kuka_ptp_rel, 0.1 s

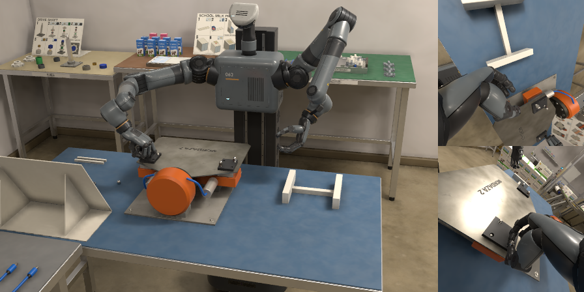R joints 53 70 -43 85 116 -83 -66, 580 -292 119, -2 -2 -100, 0 100 -2, 2, tips 16 32 108, 25 55 107, 6 45 63, -14 43 56. L joints 5 147 -20 140 -145 -20 55, 417 210 171, 49 -86 -14, -15 -24 96, 34, tips 17 -22 124, 26 -72 125, 6 -72 124, -15 -72 121. Torso joints 587. Base. Camera 2228 516 990, -87 -27 -41, -28 96 -3

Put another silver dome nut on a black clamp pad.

R: PTP_REL {A1 -2.07, A2 3.42, A3 -0.33, A4 5.23, A5 -3.34, A6 7.34, A7 11.19}
R: GRIP(0.0)
L: PTP_REL {A1 -0.13, A2 -0.01, A3 0.14, A4 -0.07, A5 -0.02, A6 0.01, A7 0.07}
L: GRIP(34.1)
